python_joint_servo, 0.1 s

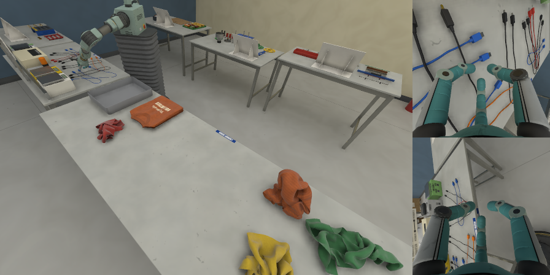R joints -64 110 45 135 47 -67 -73, 502 -334 224, 74 0 -67, -67 0 -74, 27, tips 0 -21 146, 19 11 147, -18 11 147. L joints 66 77 -106 112 25 -22 -114, 480 372 58, 65 -27 -71, 65 -27 71, 26, tips 0 21 147, 18 -10 146, -18 -11 146. Torso joints 436. Base. Camera -851 1981 845, 2 -70 -71, -100 -7 5
right.servo_j([-1.119, 1.925, 0.785, 2.355, 0.825, -1.164, -1.278])
right.gripper.move(0.027)
right.move_thumb(0.000, -0.021, 0.146)
right.move_index(0.019, 0.011, 0.147)
right.move_middle(-0.018, 0.011, 0.147)
left.servo_j([1.157, 1.346, -1.853, 1.949, 0.441, -0.382, -1.988])
left.gripper.move(0.026)
left.move_thumb(0.000, 0.021, 0.147)
left.move_index(0.018, -0.010, 0.146)
left.move_middle(-0.018, -0.011, 0.146)
torso.move(0.436)
base.move(0.000, 0.000, 0.000)

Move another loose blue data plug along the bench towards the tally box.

right.move_index(0.018, 0.010, 0.147)
left.servo_j([1.158, 1.321, -1.851, 1.927, 0.447, -0.384, -1.983])
left.move_index(0.018, -0.011, 0.147)
left.move_middle(-0.018, -0.011, 0.147)
